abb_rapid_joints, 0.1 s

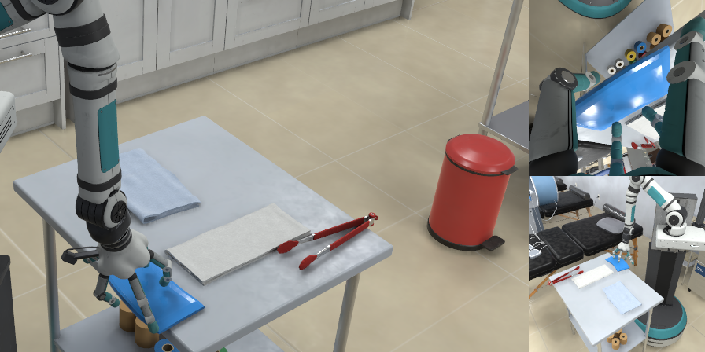R joints 110 46 131 96 20 -161, 14 -371 35, 29 -20 -94, 65 -68 35, 88, tips 0 -52 147, 112 -36 130, 30 42 147, -31 42 147, -113 -37 129. Torso joints 788. Camera -1278 -594 1179, 83 0 -55, 6 -99 9
MoveAbsJ [110.3,45.9,131.0,96.5,20.0,-160.9], vmax, fine, tool0;
g_MoveTo 87.8;
Set_thumb [0.0,-52.0,146.8];
Set_index [111.5,-36.2,130.4];
Set_middle [30.3,42.2,147.1];
Set_ring [-30.8,41.6,147.0];
Set_little [-112.9,-36.7,129.0];
Set_torso [788.1];

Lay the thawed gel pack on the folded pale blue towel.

MoveAbsJ [110.1,46.3,130.8,97.1,20.0,-161.4], vmax, fine, tool0;
g_MoveTo 88.0;
Set_thumb [0.0,-52.9,147.2];
Set_index [113.5,-36.8,128.4];
Set_middle [30.1,42.0,147.1];
Set_ring [-30.8,41.8,146.9];
Set_little [-113.2,-36.2,129.4];
